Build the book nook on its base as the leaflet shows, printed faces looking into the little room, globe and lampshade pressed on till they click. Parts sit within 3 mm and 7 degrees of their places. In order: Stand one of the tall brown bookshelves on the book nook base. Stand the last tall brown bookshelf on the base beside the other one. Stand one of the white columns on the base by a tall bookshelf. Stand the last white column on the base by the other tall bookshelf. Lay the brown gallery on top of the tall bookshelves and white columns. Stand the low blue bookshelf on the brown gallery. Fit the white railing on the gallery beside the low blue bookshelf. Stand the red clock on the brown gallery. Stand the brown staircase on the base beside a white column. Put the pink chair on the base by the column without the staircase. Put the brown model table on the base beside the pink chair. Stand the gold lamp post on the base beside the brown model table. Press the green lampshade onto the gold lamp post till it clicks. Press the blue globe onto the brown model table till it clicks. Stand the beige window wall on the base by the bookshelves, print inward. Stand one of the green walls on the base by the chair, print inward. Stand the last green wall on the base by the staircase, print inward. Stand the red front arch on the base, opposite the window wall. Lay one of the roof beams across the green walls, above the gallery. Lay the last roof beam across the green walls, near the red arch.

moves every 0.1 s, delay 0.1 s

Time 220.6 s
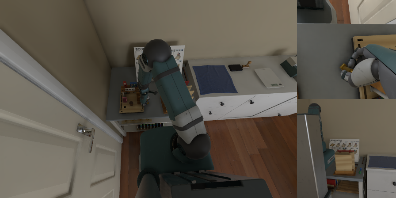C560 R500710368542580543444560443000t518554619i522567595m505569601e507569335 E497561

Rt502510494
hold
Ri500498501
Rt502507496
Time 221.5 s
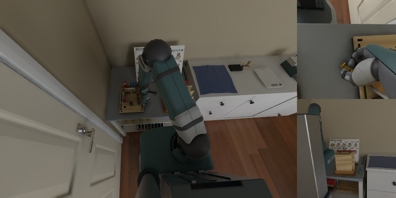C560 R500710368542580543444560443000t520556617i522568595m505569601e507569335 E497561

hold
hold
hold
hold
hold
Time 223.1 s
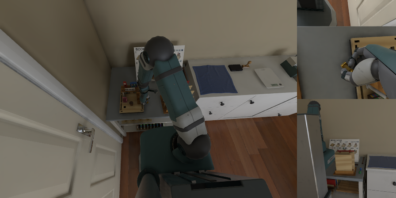C560 R500705368542580543444560443000t520557617i522568595m505569601e508565333 E497561

hold
hold
hold
hold
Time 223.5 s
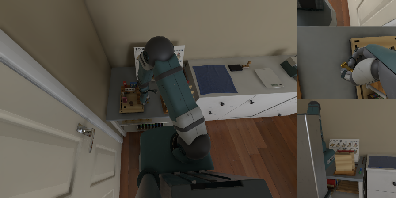C560 R500705368542580543444560443000t521557617i522568595m505569601e508565333 E497561

hold
hold
hold
R499490500500499500500
R496480499500498500500
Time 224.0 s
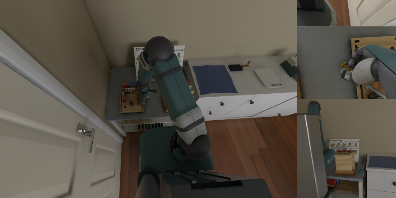C560 R500705368542580543444560443000t521557617i522568595m505569601e508565333 E497561

R488474497501493500500
R480473497501488500500
R475479496500485500500
R473486495500483500500
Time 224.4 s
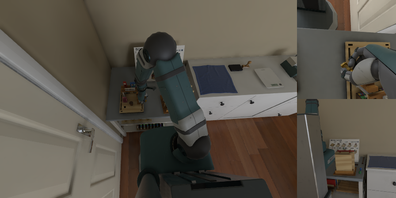C560 R495695367537580548450560438000t521557617i522568595m505569601e508558327 E497561

R472492495501482500500
R472496494501483500500
R471498494500483500500
R471499494500482500500
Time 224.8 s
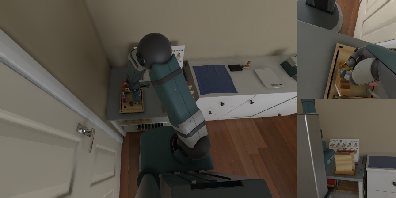C560 R482691365523579556468561427000t521557617i522568595m505569601e503556322 E497561

R471500493501482501500
R470500493501483501500
R470501493501483500500
R470503493501483500500
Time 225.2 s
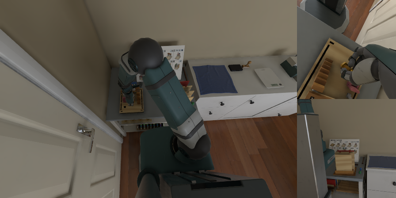C560 R468691363507579561488561422000t521557617i522568595m505569601e497557318 E497561

R470506493501483500500
R471509493501484500500
R477513494501487500500
R483517496501490501500
